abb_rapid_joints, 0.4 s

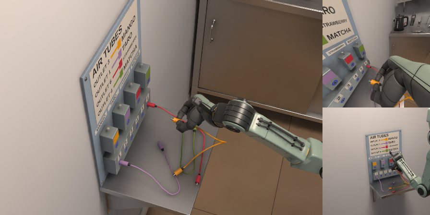R joints -13 9 116 -31 -90 101, 648 26 173, 62 24 -75, 16 -97 -17, 0, tips 21 42 129, 24 67 131, 8 54 76, -14 52 67. Torso joints 731. Camera 420 879 1291, 20 -61 -77, -94 -33 1
MoveAbsJ [-13.1,8.9,116.2,-31.3,-90.2,100.5], vmax, fine, tool0;
g_MoveTo 0.0;
Set_thumb [21.4,41.7,128.6];
Set_index [24.5,67.0,131.3];
Set_middle [8.3,53.9,75.9];
Set_ring [-13.7,52.3,66.8];
Set_torso [730.5];

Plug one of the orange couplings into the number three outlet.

MoveAbsJ [-9.5,15.5,99.0,-27.1,-88.3,100.7], vmax, fine, tool0;
Set_thumb [25.4,65.7,114.6];
Set_index [29.5,45.0,115.3];
Set_middle [8.3,53.9,76.0];
Set_ring [-13.7,52.3,66.9];
